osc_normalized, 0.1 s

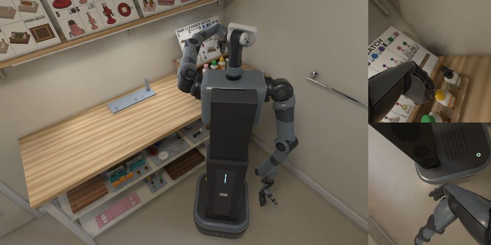R -118 -299 466, -80 -39 -47, 23 52 -82, 96, tips 17 -13 122, 29 106 123, 6 107 125, -18 107 121. L 775 55 1071, -1 0 -100, -99 -15 1, 1, tips 17 -38 123, 24 -52 124, 6 -57 124, -14 -43 57. Base. Camera -820 47 1896, 69 16 -70, 15 -99 -8

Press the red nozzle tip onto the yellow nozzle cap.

[0.000, 0.000, 0.000, 0.000, 0.000, 0.000, -1.00, 0.000, 0.000, 0.000, 0.000, 0.000, 0.000, 0.000, 0.000, 0.000, 0.000, 0.000, 0.000, 0.000, 0.000, 0.000, 0.000, 0.000, 0.000, 1.00, 0.001, 0.008, 0.005, 0.000, 0.000, 0.000, 0.000, 0.000, 0.000, 0.000, 0.000, 0.000, 0.000, 0.000, 0.000]
